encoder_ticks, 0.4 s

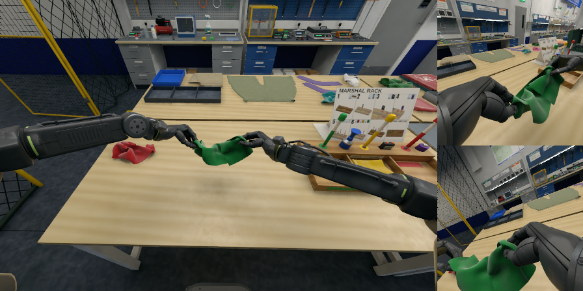R joints 62 58 -79 118 20 -23 130, 539 -80 243, 17 90 -41, 98 -18 0, 0, tips 14 40 102, 19 50 105, 4 47 105, -11 43 102, -24 44 92. L joints 95 52 -107 102 110 -26 29, 536 87 234, -23 -60 -77, -93 36 1, 0, tips 14 -37 103, 18 -47 105, 3 -47 104, -11 -43 102, -23 -45 92. Torso joints 763. Base. Head 0 45. Camera 135 0 635, 71 0 -71, 0 -100 0
2753,2713,1146,3385,2272,1788,3530,0,14,40,102,19,50,105,4,47,105,-11,43,102,-24,44,92,3126,2635,831,3211,3301,1747,2380,0,14,-37,103,18,-47,105,3,-47,104,-11,-43,102,-23,-45,92,763,0,0,2048,2048,2560

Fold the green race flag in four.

2753,2713,1146,3385,2272,1787,3529,0,15,51,96,17,38,101,3,43,103,-11,43,102,-24,44,92,3301,2654,804,3274,3190,1676,2644,0,14,-43,100,17,-43,104,4,-47,104,-11,-43,102,-23,-46,92,763,0,0,2048,2048,2560
